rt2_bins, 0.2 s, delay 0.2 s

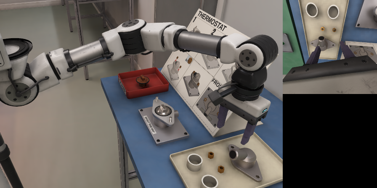R 682 -406 109, 0 0 -100, -10 99 0, 64. Camera 231 -688 568, 42 69 -58, 86 -52 0

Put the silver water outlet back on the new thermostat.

0 134 119 119 128 127 111 106
